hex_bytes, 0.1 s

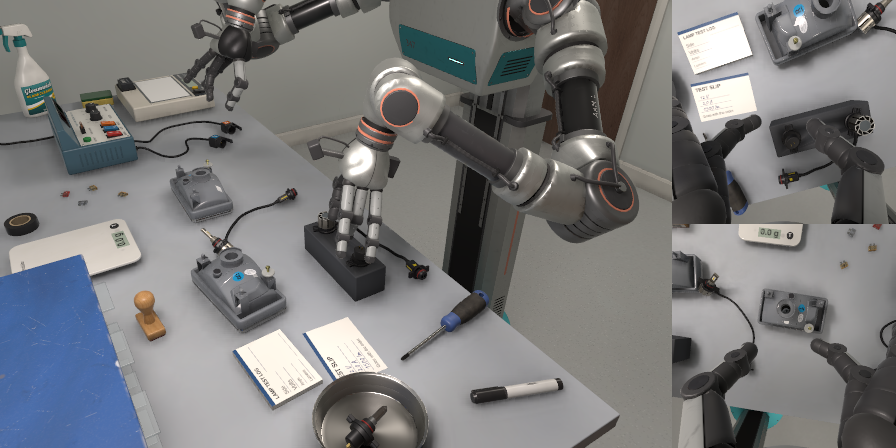R -245 395 1097, -31 91 -29, -68 0 73, 56, tips 0 -38 145, 23 102 129, 0 36 147, -23 102 129. L 3 475 732, -35 94 -7, -21 0 98, 48, tips 0 33 145, 23 -101 130, 0 -32 147, -23 -102 129. Camera 630, 0 55 84, 100 0 0

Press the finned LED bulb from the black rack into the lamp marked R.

8008008008008008008D08008008008008008008008008008008008007FD9227E37C880F8BB9F5800800800800800800800800800800800800
